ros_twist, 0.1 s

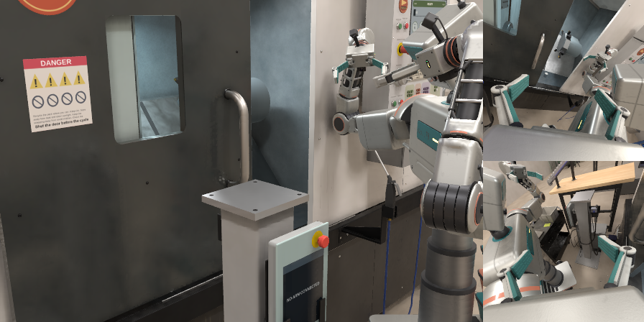R 280 -271 705, 18 87 -46, 96 -25 -9, 144. L 279 202 771, 40 -87 -29, -83 -48 29, 144. Camera 631 1482 885, 3 -97 -25, -100 -3 -2

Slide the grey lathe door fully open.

right_twist: {linear: {x: 0.001, y: 0.000, z: 0.000}, angular: {x: 0.00, y: 0.00, z: 0.00}}
right_gripper: {position: 0.140}
left_twist: {linear: {x: 0.000, y: -0.001, z: 0.001}, angular: {x: 0.00, y: 0.00, z: 0.00}}
left_gripper: {position: 0.138}
